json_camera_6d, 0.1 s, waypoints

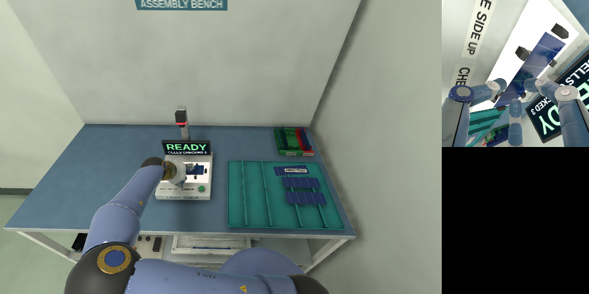R -150 105 821, 17 16 97, 1 -99 16, 28, tips 0 -22 147, 19 11 147, -19 11 147. Base. Head 0 46. Camera 737, 0 -70 -72
{"arm": {"position": [-0.150, 0.105, 0.821], "rotation": [-0.985, 0.021, 0.174, 0.007, -0.987, 0.162], "gripper": 0.028, "thumb": [0.000, -0.022, 0.147], "index": [0.019, 0.011, 0.147], "middle": [-0.019, 0.011, 0.147]}, "base": [0.000, 0.000, 0.000], "head": [0.000, 0.798]}

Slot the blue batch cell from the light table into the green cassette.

{"arm": {"position": [-0.125, 0.111, 0.802], "rotation": [-0.994, 0.010, 0.113, 0.009, -0.987, 0.162], "gripper": 0.028, "thumb": [0.000, -0.022, 0.147], "index": [0.019, 0.011, 0.147], "middle": [-0.019, 0.011, 0.147]}, "base": [0.000, 0.000, 0.000], "head": [-0.014, 0.788]}
